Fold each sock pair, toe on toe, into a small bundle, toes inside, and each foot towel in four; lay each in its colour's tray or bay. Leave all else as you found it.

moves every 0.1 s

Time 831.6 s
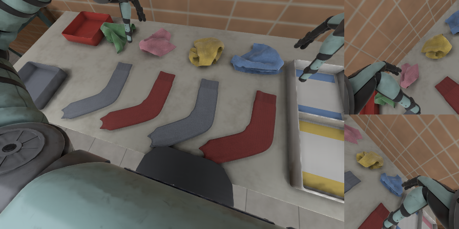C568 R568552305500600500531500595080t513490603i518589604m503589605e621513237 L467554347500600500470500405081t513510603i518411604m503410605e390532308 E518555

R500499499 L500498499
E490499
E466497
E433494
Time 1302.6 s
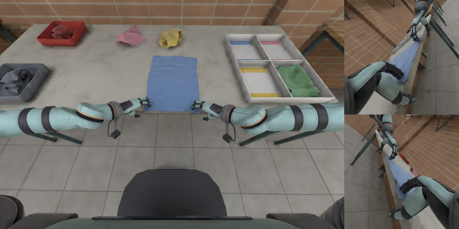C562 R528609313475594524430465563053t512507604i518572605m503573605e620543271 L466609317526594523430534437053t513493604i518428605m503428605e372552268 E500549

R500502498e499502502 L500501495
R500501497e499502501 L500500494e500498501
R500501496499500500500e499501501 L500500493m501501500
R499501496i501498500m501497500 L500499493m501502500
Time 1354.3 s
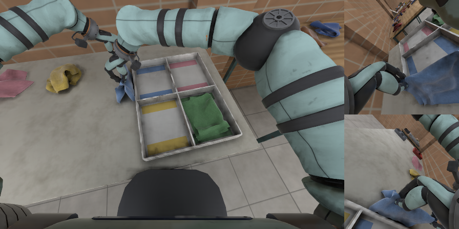C563 R451581334499600500400499502000t512534603i514547604m503546604e540528304 L442581367500600500417500445000t513463603i521454605m504455605e391535290 E500549

R521503503500499503500 L519503502499500501500
R520502503500500504500 L520503503498500502500
R519502503499500504500 L521502504499500502500
R519502503499500504500 L520502504499500502500
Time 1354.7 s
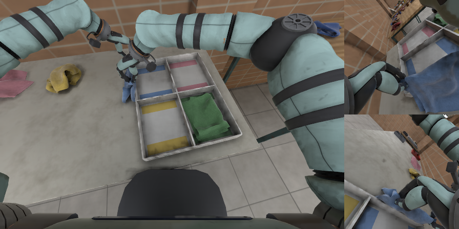C563 R459583336494600500400494501000t512534603i514547604m503546604e550531305 L451583369497600498417497445000t513463603i521454605m504455605e397536295 E500549

R518502502500500503500 L517501503
R512500501 L511500501500500501500
hold
hold
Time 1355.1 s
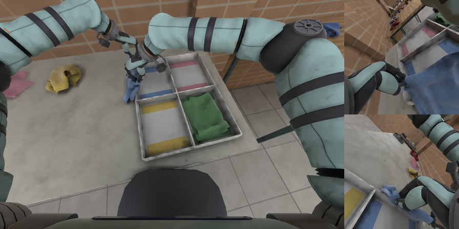C563 R464584337491600500400491501000t512534603i514547604m503546604e555532306 L455584370496600497417495445000t513463603i521454605m504455605e400536297 E500549

hold
hold
hold
R502498499500500501500 L502498499
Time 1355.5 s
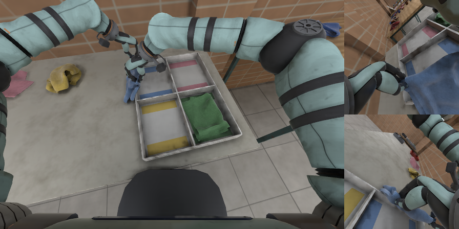C563 R464584337491600500400491501000t512534603i514547604m503546604e555532306 L455584370496600497417495445000t513463603i521454605m504455605e400536297 E500549

L502497499
R502498499
L501498498
hold
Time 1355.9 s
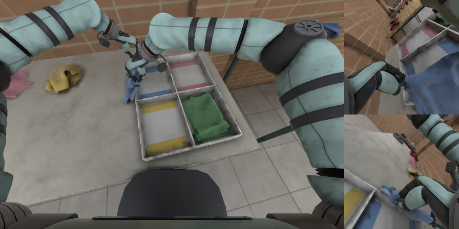C563 R464583337491600500400491501000t512534603i514547604m503546604e556533306 L455583370496600497417495445000t513463603i521454605m504455605e401536297 E500549

R501498498
Re497498500
hold
hold
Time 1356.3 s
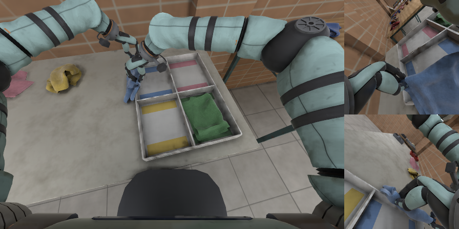C563 R464583337491600500400491501000t512534603i514547604m503546604e556531306 L455584370496600497417495445000t513463603i521454605m504455605e401536297 E500549

hold
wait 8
R508502500500500501500 L508502500499500501500
R514506501500500502500 L514505501499500502500
R517507502500500503500 L517507502499500502500
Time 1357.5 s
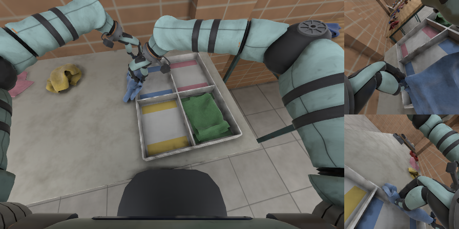C563 R466585337490599500401490501000t512534603i514547604m503546604e559533306 L458585371495600496417494445000t513463603i521454605m504455605e404537299 E500549

R516507502500500503500 L516507502499500502500
R515507501500500503500 L516507501499500502500e518501508
R515506501500500503500 L516507501499500502500
R515506502500500503500 L516506502500500502500
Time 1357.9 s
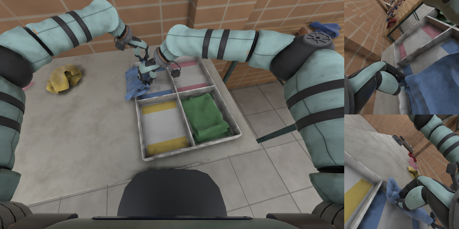C562 R473589339485599500401485501000t512534603i514547604m503546604e566538305 L465590372492599494417490445000t513463603i521454605m504455605e410538302 E500549

R515506503 L516506503500500502500
R514505503500500501500 L514505503499500502500
R513505502 L512504502499500502500
R513505501 L512503502499500502500
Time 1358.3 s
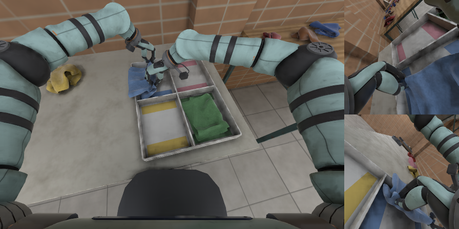C562 R478592340482598500402482501000t512534603i514547604m503546604e571542304 L470592374489599492417487445000t513463603i521453605m504455605e417539304 E500549

R515505501 L513504502499500502500
R515504502 L513504502499500502500
R514504503 L512504502500500502500
R512504502500500498500 L509504501
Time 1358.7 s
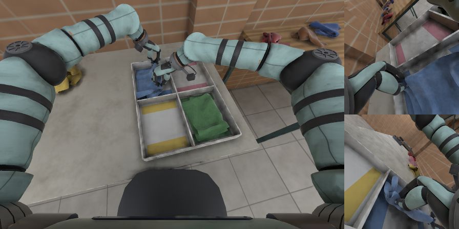C562 R485595342482598500402482501000t512534603i514547604m503546604e576544303 L476595376486599490418483446000t513463603i521453605m504455605e425541306 E500549

R510504501500500495500 L506504500
R509504502501500493500 L505505500500500500500
R508504502501500494500e496493502 L506505500
R508504501500500494500e495494502 L507504499
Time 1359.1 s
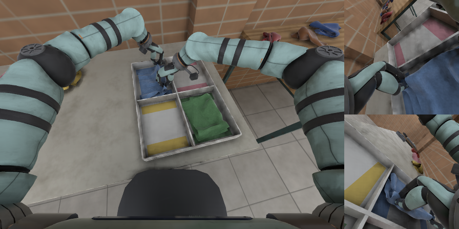C562 R489597343490599500401490501000t512534603i514547604m503546604e576542303 L479598376486598490418483446000t513463603i521453605m504455605e429543307 E500549

R508503501500501494500 L507504499
R505501500
R502499499500500499500
L500498498
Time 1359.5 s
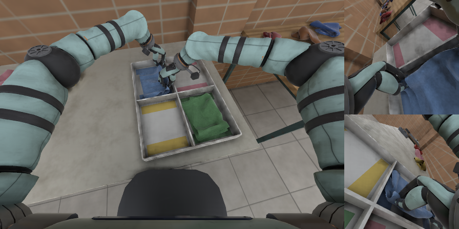C563 R492599343496600500400496501000t512534603i514547604m503546604e575540303 L481599377486598490418483446000t513463603i521453605m504455605e430543307 E500549

hold
hold
hold
R499499498 L499498497
R498499498
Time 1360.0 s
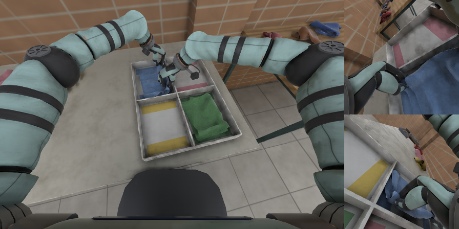C563 R492599343496600500400496501000t512534603i514547604m503546604e575540303 L481599376486598490418483446000t513463603i521453605m504455605e430543307 E500549

L499498498
hold
hold
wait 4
R500500499 L501501498
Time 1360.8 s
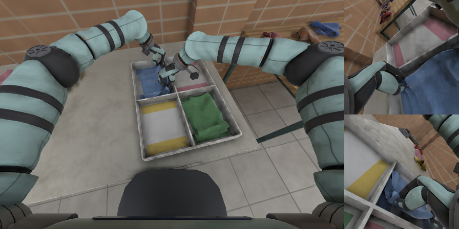C563 R492599343496600500400496501000t512534603i514547604m503546604e575540304 L481599376486598490418483446000t513463603i521453605m504455605e430543307 E500549

R499500499 L503503498
R498501498 L503504499
R498501498 L502504500
R497500498t503515494i502489496m500496498 L502502500t501488495i496511496m500505498
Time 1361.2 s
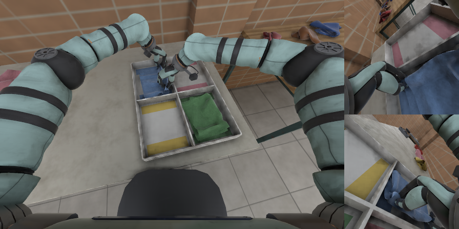C563 R491600343496600500400496501000t512534603i514547604m503546604e574541304 L482602377486598490418483446000t513463603i521453605m504455605e432545307 E500549

R497498499t501503499i503497499m500501500 Lt500499499i497504498m500500499
R497498499t501493501i503505501m500506501 Lt500511502i499495500m500493501
R497498498t500495501m500505501 L500497498t500508502i499498500m500496501
R497498498t500488501i501511501m500509501 Lt500514502i499492500m500491500
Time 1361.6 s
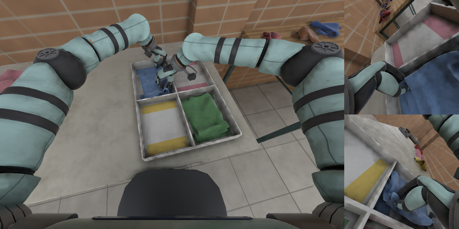C563 R490600343496600500400496501008t513529604i518550605m503550605e573541304 L482602377486598490418483446006t513469604i518451605m504450605e433545307 E500549

R497496498t500492500i500508500 L501496499i499492500m500493500
R498490499i500505500 L501490499t500507500i500494500
R499483499i500501500 L501483498t500502500
R500479498 L499480497
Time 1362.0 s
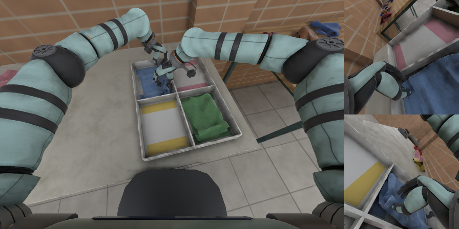C563 R489595343496600500400496501022t513522604i518557605m503557606e573539304 L483597377486598490418483446022t512478605i518444605m504444605e433543307 E500549

R500479498 L499480497
R500480499 L499480497
R502480498i500501500 L497479497t500501500i500499500m500499500
R506476490500504501500e510482496 L488475491502497498500e477484497
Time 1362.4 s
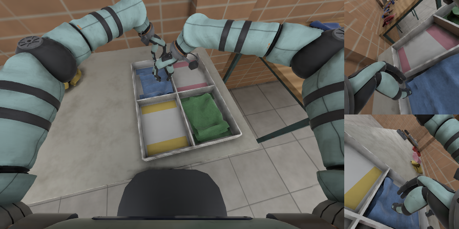C563 R489586342496600500400496502022t513522604i518557605m503557606e574534303 L481589377486599491418483445023t512478605i518443605m504443605e431539307 E500549

R509472481500509502500t500499501m500501500 L479470483504495495500i500499500m500499500
R510470476500510502500 L475467479504494494500i500499500m500499500
R510471475500510502500t500498500i500501500m500502499 L474467480504494494500t500502500i500499500m500498500
R509472475500511502500t500499500 L473467481504494494500i500499500m500499500
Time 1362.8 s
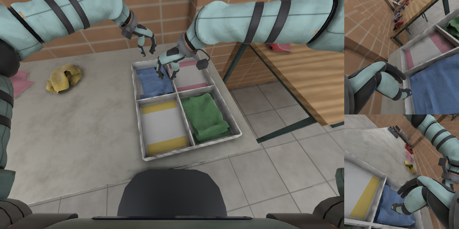C562 R494574333492600502402492518025t513520605i518558605m503558605e584521299 L471575369495600497423495437025t512479605i518442605m504441605e410530302 E500549

R507474477500510502500m500501500 L474469483504495494500
R504483486 L484480489502497496500
R501494495499501500500
hold
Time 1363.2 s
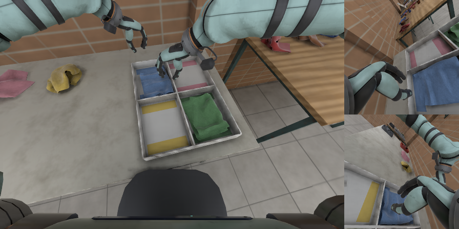C562 R495569328491600502404491525026t513520605i518558605m503559605e588514295 L465569366500600500425500434027t512480605i518441605m504441605e400526296 E500549

hold
hold
L500497497
R500497497
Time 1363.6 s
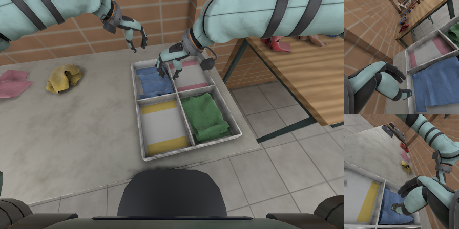C563 R495569328491600502404491525026t513520605i518558605m503559605e588514294 L465569366500600500425500434027t512480605i518441605m504441605e400526296 E500549

hold
hold
hold
B500500505
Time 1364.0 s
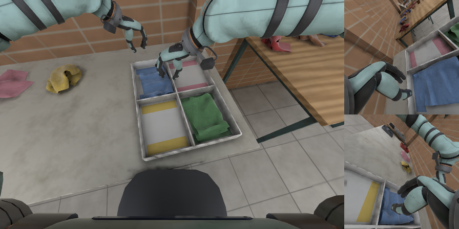C563 R495569328491600502404491525026t513520605i518558605m503559605e588514294 L465569366500600500425500434027t512480605i518441605m504441605e400526296 E500549

B500500518
B500500535
B500500550
B500500557
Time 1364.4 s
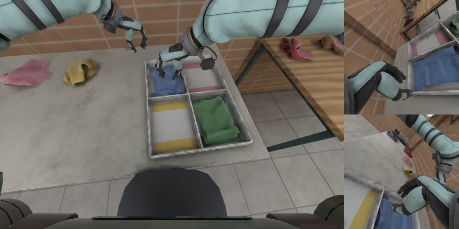C562 R495568328491600502404491525026t513520605i518558605m503559605e587514294 L465569366500600500425500434027t512480605i518441605m504441605e399526296 E500549

B500500555
B500500547
B500500533
B500501515
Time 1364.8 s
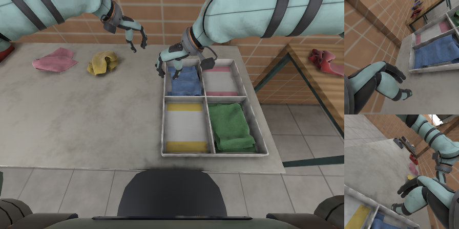C562 R495568328491600502404491525026t513520605i518558605m503559605e589514294 L465569366500600500425500434027t512480605i518441605m504441605e401526296 E500549

B500506503
B500516499
B500528499
B500538499
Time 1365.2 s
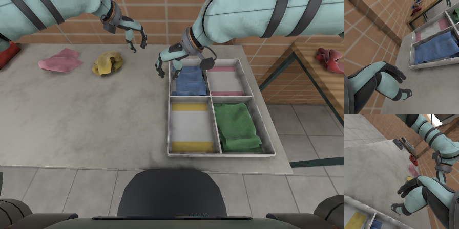C562 R494568328491600502404490525026t513520605i518558605m503559605e588514294 L464568366499600500425499434027t512480605i518441605m504441605e400526296 E500549

B500547500
B500555500
B500560500
B500562500
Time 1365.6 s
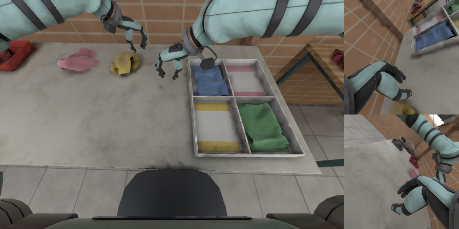C562 R495568328491600502404491525026t513520605i518558605m503559605e591514294 L465569366500600500425500434027t512480605i518441605m504441605e403526296 E500549

B500563500
B500562500
B500559500
B500554501
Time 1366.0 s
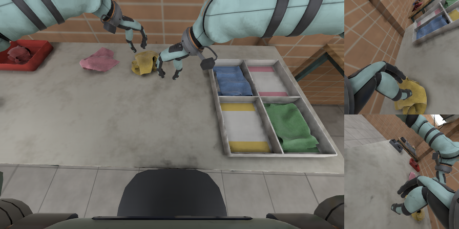C562 R495569328492600502404491525026t513520605i518558605m503559605e592514294 L465569366500600500425500434027t512480605i518441605m504441605e404526296 E500549

B500547501
B500538500
B500526500
B500515500
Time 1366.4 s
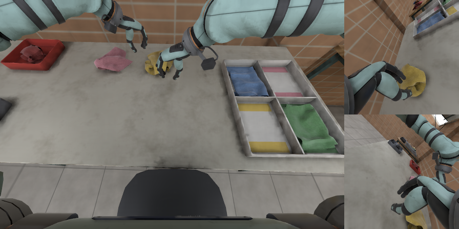C562 R496569328492600502404491525026t513520605i518558605m503559605e591514294 L466569366500600500425500434027t512480605i518441605m504441605e403526296 E500549

hold
hold
hold
hold
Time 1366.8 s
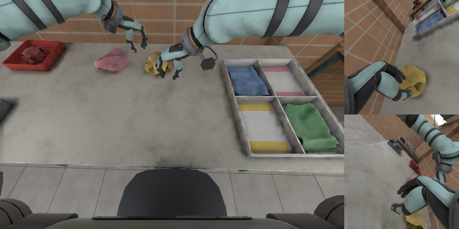C562 R495568328491600502404491525026t513520605i518558605m503559605e587514294 L465569366500600500425500434027t512480605i518441605m504441605e399526296 E500549

hold
R500503513501505501500t500499500i500501500m500501500 L490496492501499499500m500499500
R503508527501510502500i500502500 L482493485501497499500i500499500
R503511529501512502500 L479493483501497499500
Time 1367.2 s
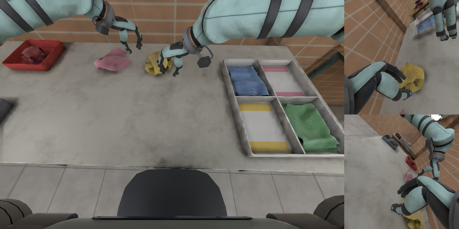C562 R496571336490599503407489534028t512519605i518560605m503560605e587515295 L460567362501600501427502432027t512480605i518441605m504441605e395525292 E500549

R503511529502512502500t500498500i500502500m500501500 L478494483501497499500t500501500i500499500
R503510529502512503500m500501500 L479494483501497499500
R503510528502512503500t500498500m500502500 L479494483501497498500i500499500m500499500
R504511529502512502500i500501500e489502505 L479494484501497498500
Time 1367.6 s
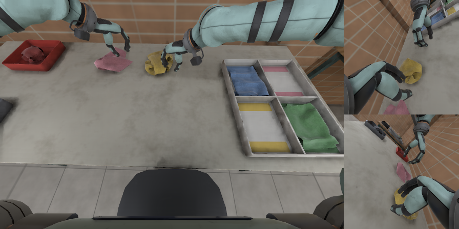C562 R497577349487599507415485550031t512518605i518561605m503561605e584518297 L450565355504600504430505428029t512481605i518440605m504440605e385524283 E500549

R503511530503512502500t500498500i500501500m500502500e486505507 L479494485501498499500
R502511531503512502500e487509507 L478493485501498499500
R502512531502512503500i500501500e484509508 L479492484501497499500t501501500i500499500
R502511530502513503500i500501500e482508508 L479493484500497499500
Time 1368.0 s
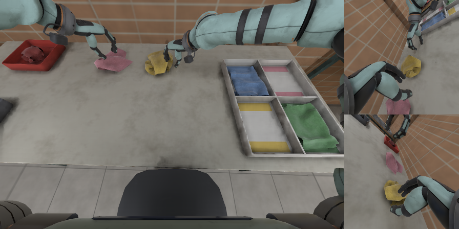C563 R498582363486598512426481564034t512516605i518562605m503563605e578520300 L440563349505600506434508426030t513482605i518439605m504439606e378522273 E500549

R501509527502512502500 L480493485500497499500
R501504516502507501500 L488495490t500501500
R501500505
L501498499500500500500
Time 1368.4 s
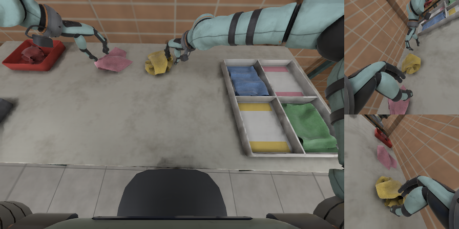C562 R498584370486598515432479570034t512516605i518563605m503563605e574522302 L436562346506600506435509424031t513482605i518439605m504439606e374521267 E500549

L502498499
hold
hold
R498503503502507501500t500498500i500502500m500502500
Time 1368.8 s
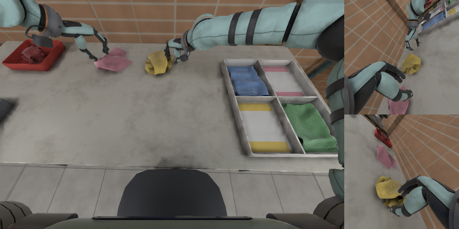C562 R498585370486598516433479571034t512516605i518563605m503563605e574522302 L436562346506600507435509424031t513482605i518439605m504439606e374521267 E500549

R496507507504514502500
R495508508506516503500t500496500i500503500m500504500
R495508509506516503500t500498500m500502500
R496509509506516503500t500496500i500504500m500504500
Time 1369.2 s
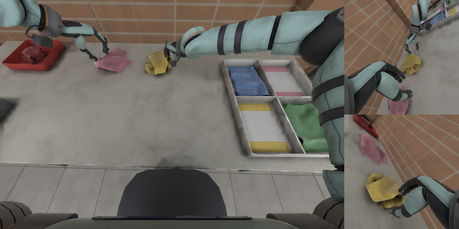C562 R496588374487596525450472582040t512513605i518566605m503566606e570526304 L436562346506600506435509424031t513482605i518439605m504439606e374521267 E500549

R496509509506516503500t500498500i500502500m500501500
R496509510506516503500t501496500i500504500m500504500
R495509510506516503500t501498500i500502500m500502500
R495510510507516503500t500496500i500504500m500504500
